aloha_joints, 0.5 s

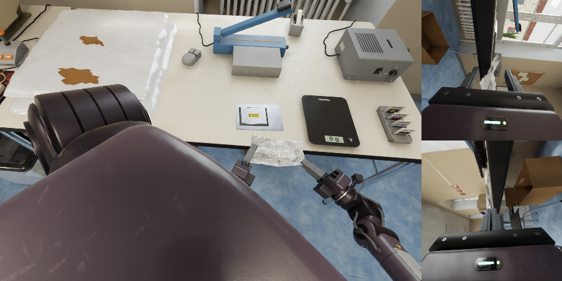R joints 50 21 -104 52 22 60 -26, 499 55 742, -4 100 0, 0 0 -100, 2. L joints -23 16 -46 96 70 12 -72, 396 195 743, 94 34 -2, 2 1 100, 60. Torso joints 662. Camera 96 51 1356, 32 38 -87, 77 -64 0
[-0.410, 0.277, -0.795, 1.673, 1.223, 0.217, -1.261, 0.54, 0.873, 0.368, -1.811, 0.902, 0.391, 1.040, -0.455, 0.01, 0.662]

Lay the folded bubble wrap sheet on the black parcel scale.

[-0.410, 0.277, -0.793, 1.672, 1.222, 0.221, -1.253, 0.00, 0.873, 0.368, -1.811, 0.902, 0.391, 1.039, -0.454, 0.00, 0.662]
